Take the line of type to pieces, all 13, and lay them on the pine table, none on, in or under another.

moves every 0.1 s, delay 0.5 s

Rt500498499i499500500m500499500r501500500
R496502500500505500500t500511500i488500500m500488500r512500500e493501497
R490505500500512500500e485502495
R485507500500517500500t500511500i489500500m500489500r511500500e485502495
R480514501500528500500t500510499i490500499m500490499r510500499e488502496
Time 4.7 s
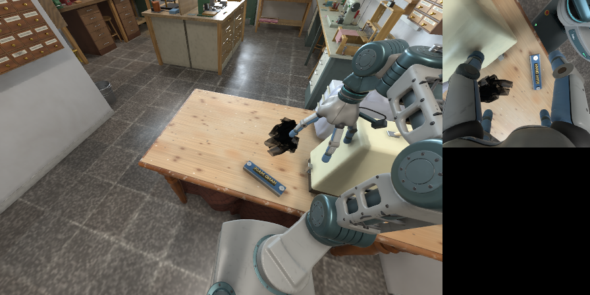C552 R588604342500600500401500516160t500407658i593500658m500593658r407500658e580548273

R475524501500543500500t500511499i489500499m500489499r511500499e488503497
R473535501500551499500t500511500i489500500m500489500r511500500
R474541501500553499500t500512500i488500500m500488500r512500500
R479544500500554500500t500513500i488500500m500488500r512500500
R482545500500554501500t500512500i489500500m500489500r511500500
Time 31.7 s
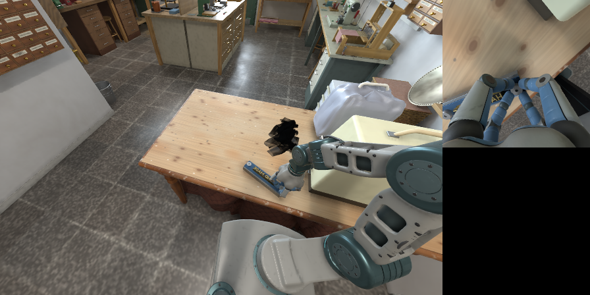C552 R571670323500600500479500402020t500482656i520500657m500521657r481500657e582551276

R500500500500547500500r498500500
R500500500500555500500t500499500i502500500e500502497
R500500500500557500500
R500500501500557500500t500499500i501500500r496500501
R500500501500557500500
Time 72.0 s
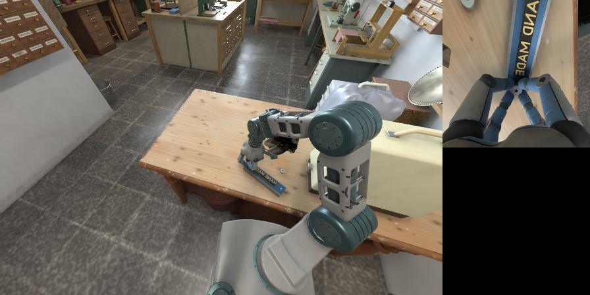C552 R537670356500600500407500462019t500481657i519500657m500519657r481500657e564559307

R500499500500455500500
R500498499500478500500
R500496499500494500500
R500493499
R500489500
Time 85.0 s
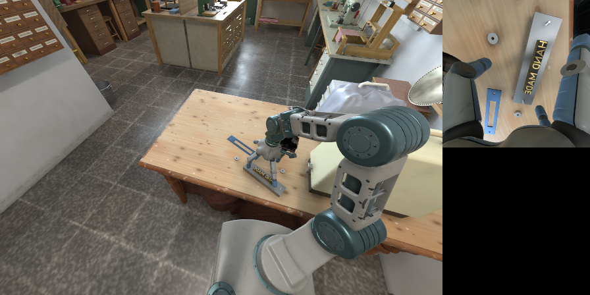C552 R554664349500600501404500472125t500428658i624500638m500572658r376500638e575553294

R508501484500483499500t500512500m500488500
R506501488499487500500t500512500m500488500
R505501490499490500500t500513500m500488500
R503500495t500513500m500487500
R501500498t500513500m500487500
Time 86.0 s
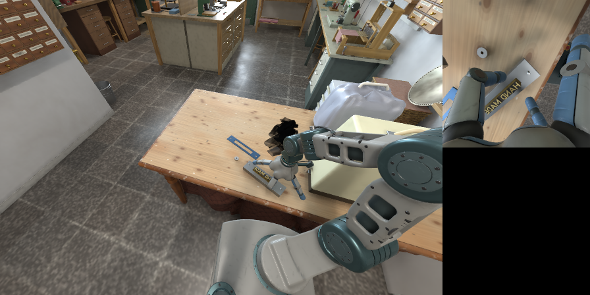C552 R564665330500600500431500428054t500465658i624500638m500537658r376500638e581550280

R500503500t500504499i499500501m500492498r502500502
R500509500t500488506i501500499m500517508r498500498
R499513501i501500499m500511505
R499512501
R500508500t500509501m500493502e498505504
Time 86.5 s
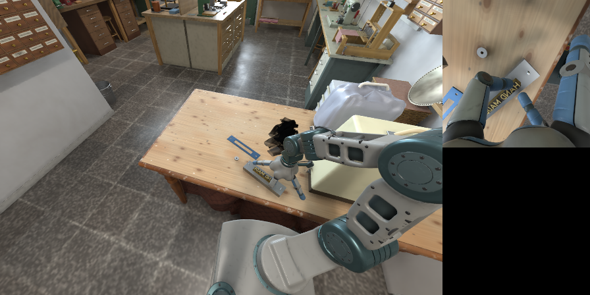C552 R564665329500600500431500428011t500483652i623500639m500513649r377500639e581550280

R500505499m500490501
R500502500t500512500m500489500
Rt500503499m500497499
Rt500504497i498500501m500493496r502500502
Rt500507495i495500505m500487492r506500505
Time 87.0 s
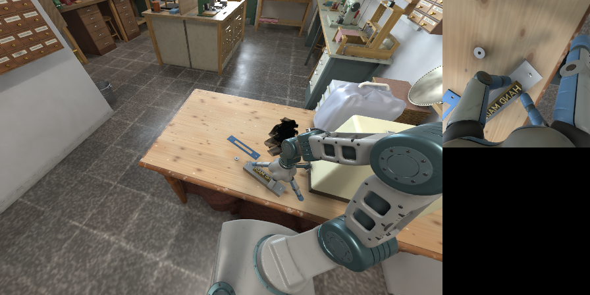C552 R564670330500600500431500428035t500472657i623500639m500527657r376500638e579552284

R500500500t500508495i493500506m500486492r507500506
Rt500508496i493500505m500487493r507500506
Ri493500505m500488494r507500505
R500499500t500507497i493500505r507500505
R500496500i493500505r507500505
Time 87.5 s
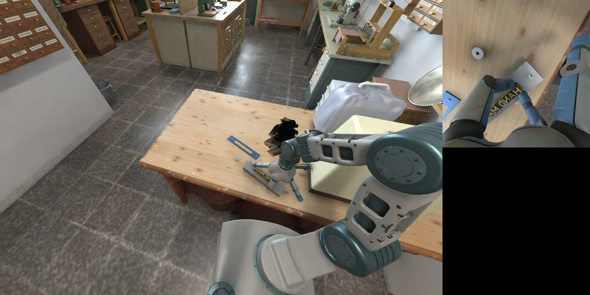C552 R564671330500600500431500428015t500484657i623500639m500517657r376500639e579552284

R500492500i493500505r507500505
R500487500i493500505r507500505
R502484501i493500504r507500505
R509484510i494500503r507500504
R516488521
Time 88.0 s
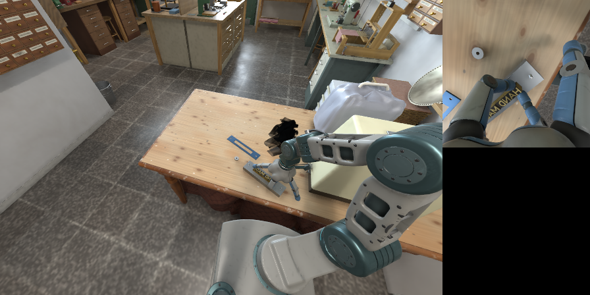C552 R564671330500600500431500428013t500484656i612500647m500516656r385500645e579552283

R513494535i496500502r502500501
R504499544i496500502r503500502
R495506546i496500502r504500502
R491513541r503500501
R493521525
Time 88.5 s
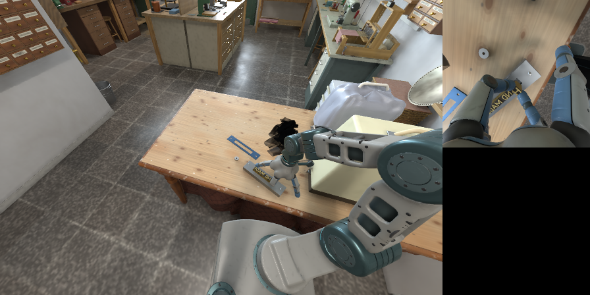C552 R566664333500600500431500428013t500484656i602500654m500516656r395500653e582551281

R497526510r502500501
R499523501
R500517499
R500509499
hold
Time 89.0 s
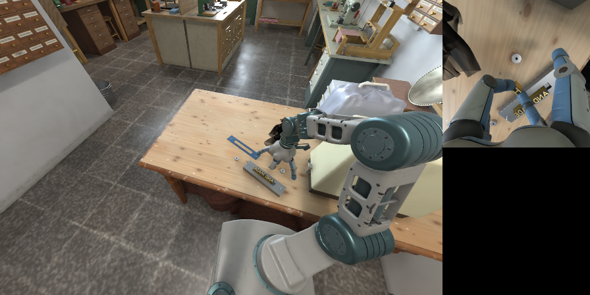C552 R566666353500600499431499428013t500484656i598500656m500516656r400500655e578556300

hold
Rt500506498m500491496
Rt500502499m500497498
Rt500499500m500501500
R500498500t500497500m500503500
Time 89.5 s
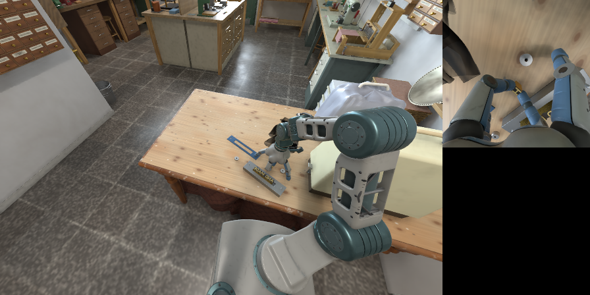C552 R566675354500600500431500428013t500484656i598500656m500516656r402500656e577559304

R500488500t500497500
R499477497
R496474484t500498500i508500496m500502500r493500496
R492479469t500497501i515500491m500502501r485500491
R491488460i515500491m500503501r482500488
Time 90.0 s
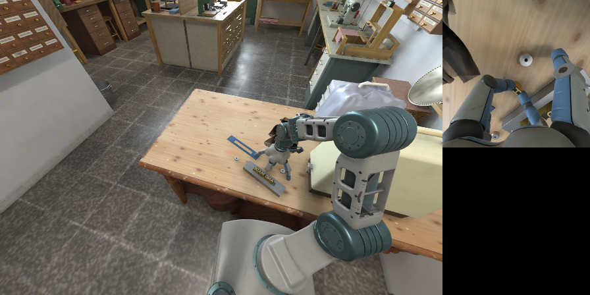C552 R566675354500600500431500428016t500483656i598500656m500518656r402500656e577559304

R491496460t500498501i514500490r486500490
R493501467i512500491r488500491
R494502475t500499500i510500492
R496501486r494500495
Ri505500496r497500497
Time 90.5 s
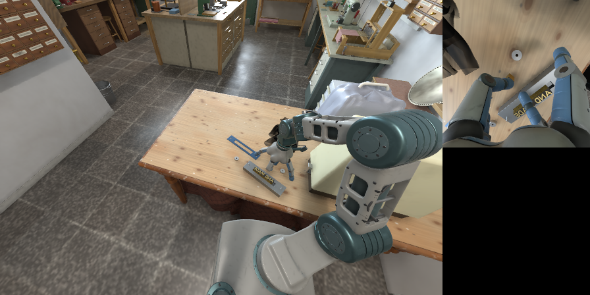C552 R564665346500600501431501428023t500479657i607500651m500521657r393500651e578552290

Rr498500498
hold
hold
R501506500e499504502
R501512500
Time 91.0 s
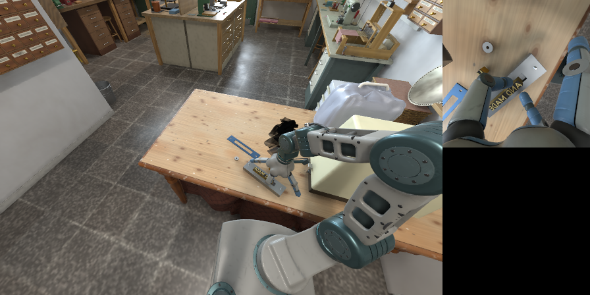C552 R561665332500600501431501428026t500477657i622500640m500522657r378500640e579550283

R501514499
R500511500t500505500m500496500
R500507500
R500503500m500495500
Rt500505500m500495500
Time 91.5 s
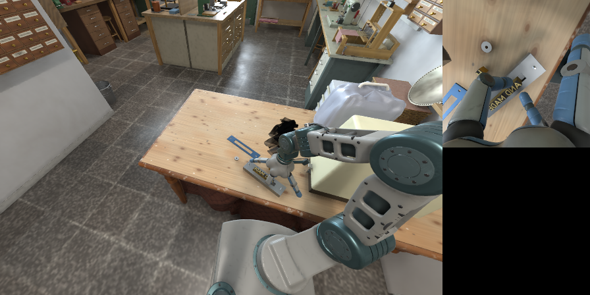C552 R561667332500600500431500428026t500477657i624500638m500522657r376500638e579551284

Rt500505500m500495500
R500500500t500501499m500498499
Rt500504497i498500502m500492495r503500503
Rt500507495i494500505m500486492r506500505
R500498500t500509495i493500506m500485492r507500506
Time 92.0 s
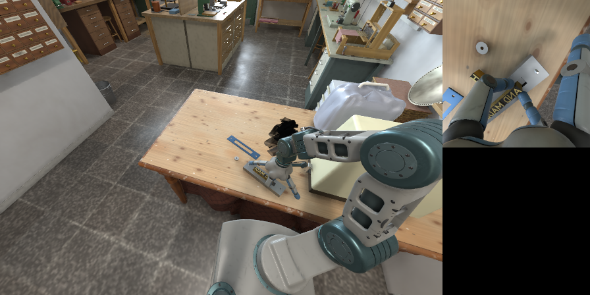C552 R561671332500600500431500428017t500482657i624500638m500518657r376500638e578552287

R500494500i493500506r507500505
R500489500i493500505r507500505
R500484500i493500505r507500505
R505483506i493500505r507500505
R514486516i493500505r507500505
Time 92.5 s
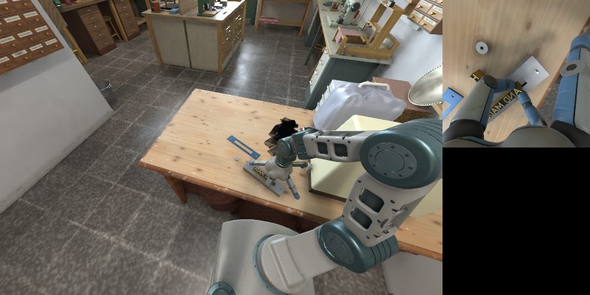C552 R561671332500600500431500428013t500484656i621500641m500516657r380500641e578552286

R515491530i493500505r507500504
R505496543i493500504r507500504
R494502549i496500502r508500504
R487508548r507500504
R488515537i497500502r506500503
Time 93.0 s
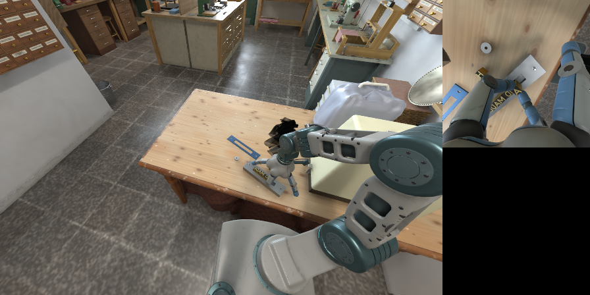C552 R563664334500600500431500428013t500484656i611500648m500516657r390500649e580551283

R492524520i496500502
R497526507
R499522500e498511508
R500513499e500507502
R500505499i498500501
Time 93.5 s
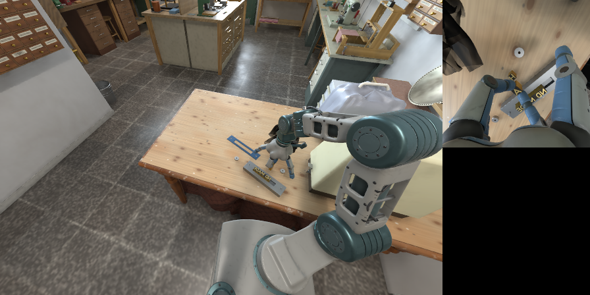C552 R562665356500600499431499428013t500484656i604500653m500516657r400500655e576557302

R500501500
hold
hold
Rt500506498m500489495
Rt500502499m500496498
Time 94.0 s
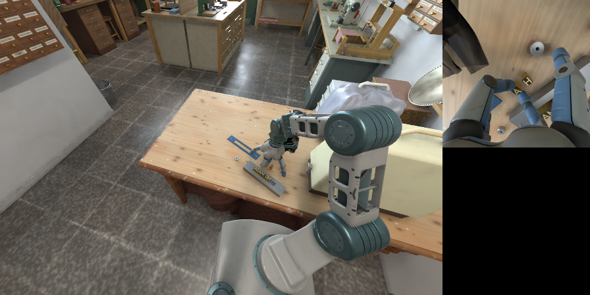C552 R561675359500600500431500428013t500484656i600500655m500516657r402500656e574561308

Rt500499500m500501500
R500498500t500497500m500503500
R500487500t500496500m500504500
R500476497
R498474481i508500496m500503500r492500496
R496480464t500498500i515500491r485500492
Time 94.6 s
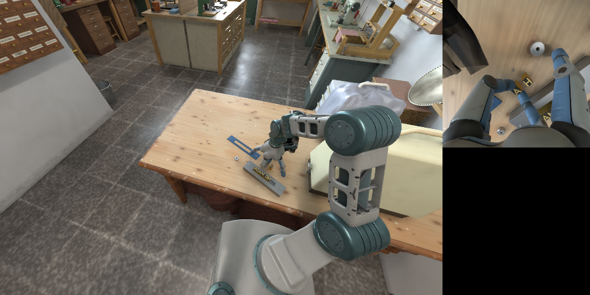C552 R561675359500600500431500428014t500484657i598500656m500517657r402500656e574561308

R495489456i518500488m500502500r485500491
R495497457t500498501i517500488r486500490
R496501464i512500490r487500490
R496502472i508500493
R498501485r492500494
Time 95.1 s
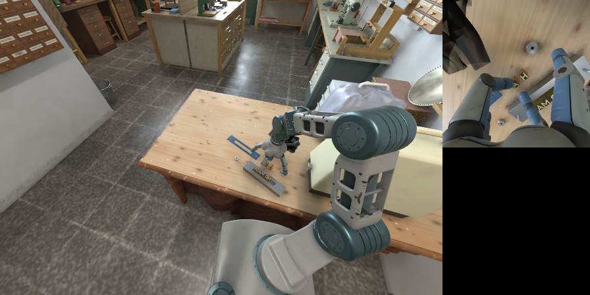C552 R560666354500600500431500428023t500479657i601500654m500521657r399500654e576555297

R499501495i503500498
hold
R500500500
hold
R500503500
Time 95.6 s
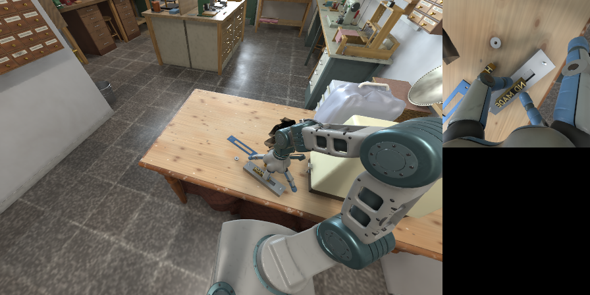C552 R558665336500600501431501428027t500477658i622500640m500523657r379500641e578551285

R501509500
R501512500
R501512500
R500509500t500505500m500491501
R500505499
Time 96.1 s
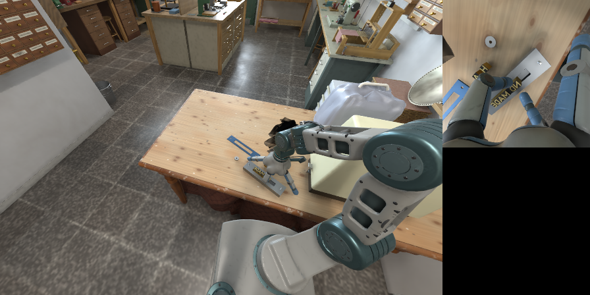C552 R558666335500600500431500428027t500477658i624500638m500523657r376500638e578551286

R500502500t500506500m500495500
Rt500506500
Rt500503498m500494497
Rt500505496i497500503m500487494r503500503
Rt500508494i493500506m500481490r507500506
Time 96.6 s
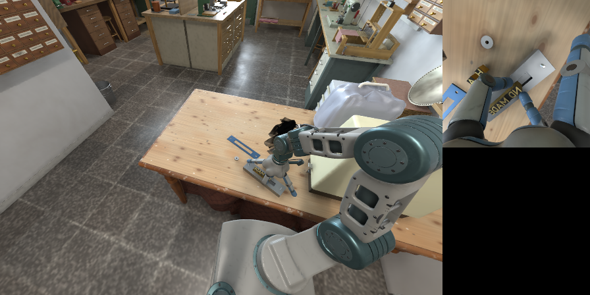C552 R558671335500600500431500428018t500481658i624500638m500518658r376500638e576553289

R500499500i493500506m500483491r507500506
R500496500t500508496i493500506r507500506
R500491500i493500505r507500505
R500486500i493500505r507500505
R502483502i493500505m500485492r507500505
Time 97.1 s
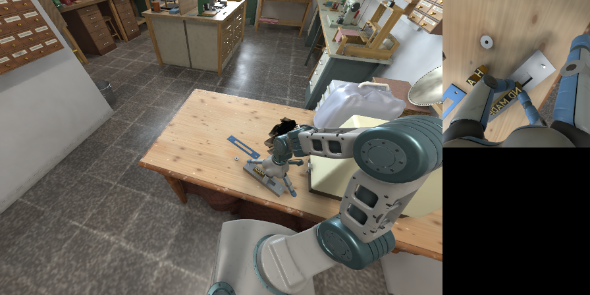C552 R558671335500600500431500428013t500483657i622500640m500516657r378500640e576553289

R510485512i493500505r507500505
R517488524i493500505r507500505
R509494539i496500502r504500503
R495499549i500500499r501500500
R484504553i503500498r497500498
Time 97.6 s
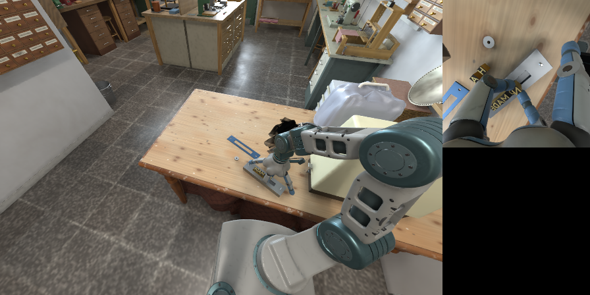C552 R559666335500600500431500428013t500484656i611500648m500515657r389500648e578551286

R482509547e485517541
R487519531e489518530
R493527515
R497526505
R499519501
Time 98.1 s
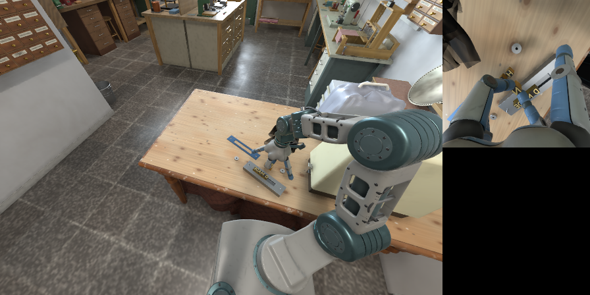C552 R560663355500600499431499428013t500484656i607500652m500515657r394500652e576555300

R500509499
hold
R500500499
hold
hold
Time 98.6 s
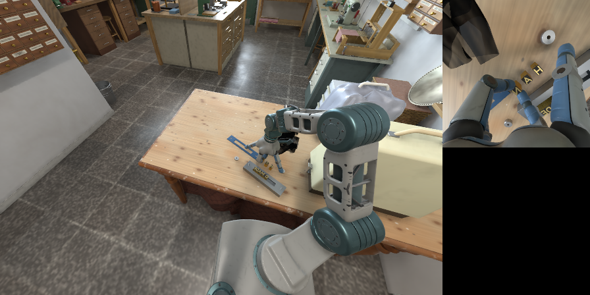C552 R556674364500600500431500428013t500484656i608500651m500515657r392500651e571562311

R500500500t500504498m500492496
Rt500501500m500501500
Rt500498500m500502500
R500497500t500496500m500504500
R500486500t500495500m500504500
R500475496t500497500
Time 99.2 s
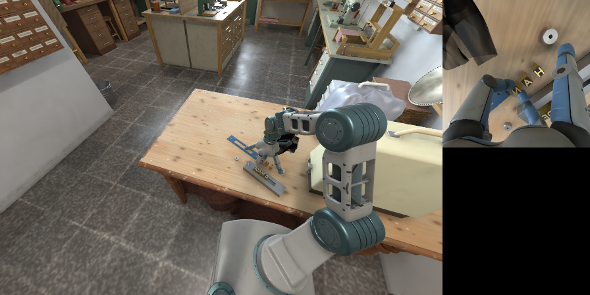C552 R556675364500600500431500428013t500483656i608500651m500516657r392500651e571563311

R500474479i507500495m500504500r493500495
R500481460
R499490452t500499501i512500490r488500490
R499497453i509500492r491500492
R500501461i507500494r493500494
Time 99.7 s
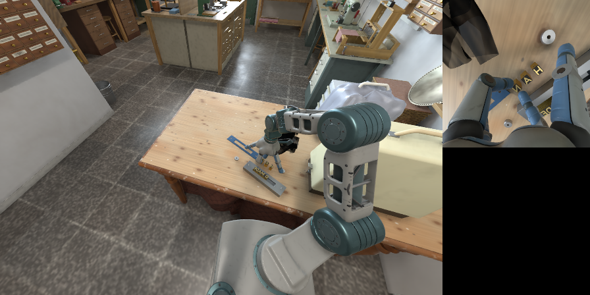C552 R556670363500600500431500428023t500478657i608500651m500520658r392500651e572560308

R500502470i505500496r495500496
R500501483
R500501494i502500498r498500498
hold
hold
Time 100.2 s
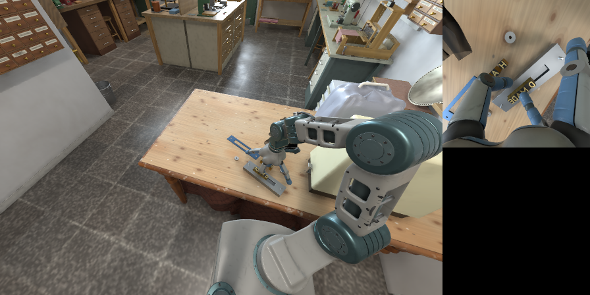C552 R556665342500600501430501428027t500477658i621500641m500523658r379500641e576552290

hold
R500506500
R500512499
R501513499
R501510499t500505500m500495500
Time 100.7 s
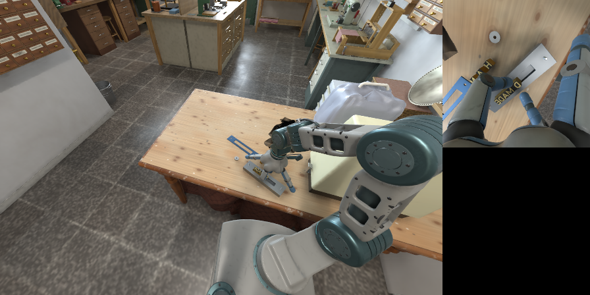C552 R556665338500600500431500428027t500477658i624500638m500523658r376500638e576552288

R500507500
R500504500t500506500m500495500
Rt500506500m500495500
Rt500503500m500497500
R500500500t500504498i499500501m500494497r501500501
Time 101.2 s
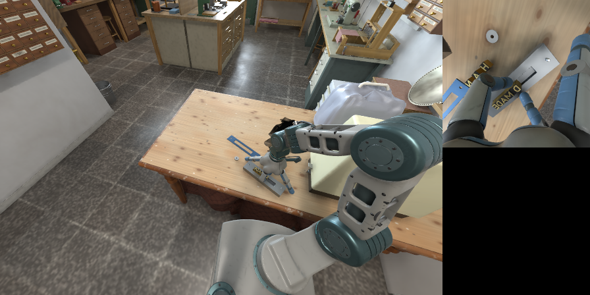C552 R556670337500600500431500428025t500478658i624500638m500523658r376500638e575553291

Rt500507495i496500504m500488493r504500504
Rt500509494i493500506m500484491r507500506
R500498500i493500506r507500506
R500494500t500509496i493500506r507500506
R500489500i493500505r507500505
R500484500i493500505r507500505
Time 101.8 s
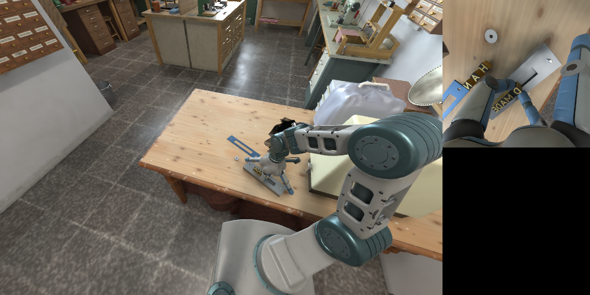C552 R556671337500600500431500428014t500484658i624500638m500518658r376500638e575553291

R494483495i494500505r506500504
R484486485i493500505r507500505
R470491484r507500504
R457496494i499500501r505500503
R450501507i502500498r501500500
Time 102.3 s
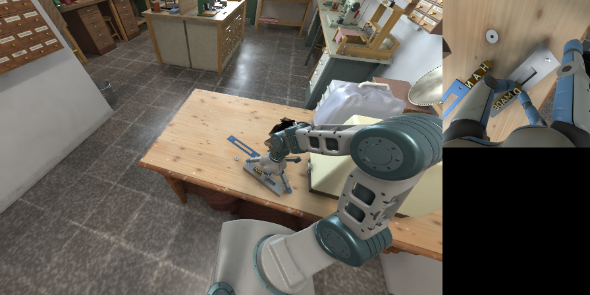C552 R556668337500600500431500428013t500485657i614500647m500517657r387500647e576552289

R449506514r502500501
R461515512r503500502e473512525
R478525507r505500502e479514519
R493527502
R499521501
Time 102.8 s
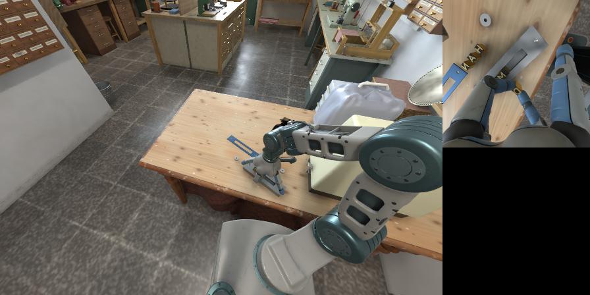C552 R541662333500600500431500428013t500485657i607500652m500517657r396500653e571551289

R500513500r503500501
R500506500
hold
hold
hold
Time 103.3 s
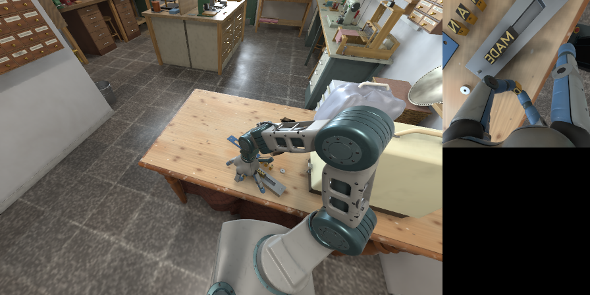C552 R528672337501600500431500428013t500485657i609500650m500517657r400500655e560557299

Rt500505498m500492497
Rt500501500m500499500
Rt500498500m500502500
R500497500t500496500m500504500
R501487500t500495499m500505499
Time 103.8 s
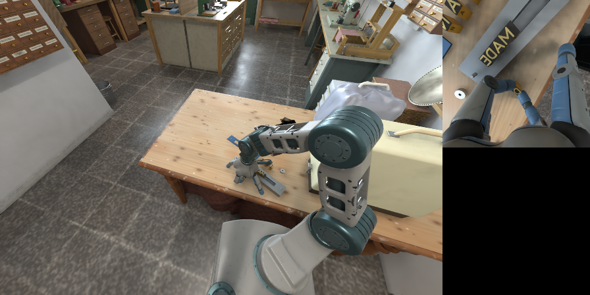C552 R528675337500600500431500428013t500485657i609500650m500517657r402500655e560557300

R504476500
R521475501t500497500i507500495m500502500r488500494
R539481503i511500492r482500489
R548490504t500498501r485500491
R546497504i509500492r486500490
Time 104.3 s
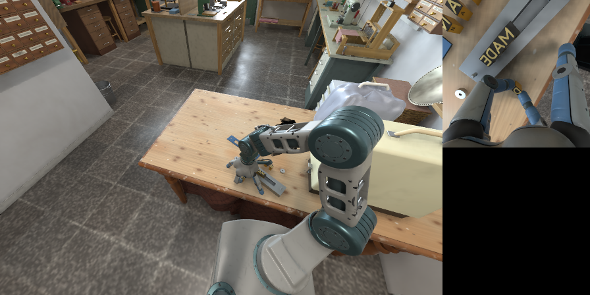C552 R528674337500600500431500428019t500482657i609500650m500520657r402500655e561556298

R538501503m500501500r489500491
R529501502i504500496r492500493
R516501501r494500495
Rr498500498
Ri501500499
